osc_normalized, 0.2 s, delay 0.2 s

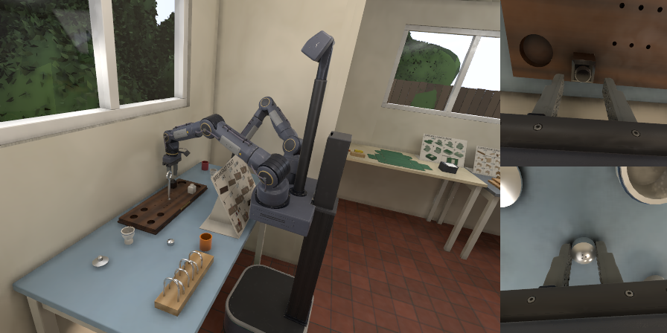R 418 -228 16, 0 0 -100, -97 -25 0, 28. L 655 93 102, 0 0 -100, -8 100 0, 46. Base. Camera -175 1153 721, 31 -87 -37, -92 -38 11

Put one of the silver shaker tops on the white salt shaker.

[0.001, -0.003, 0.038, 0.000, 0.000, 0.000, 1.00, -0.003, 0.002, 0.057, 0.000, 0.000, 0.000, 0.16, 0.000, 0.000, 0.000]
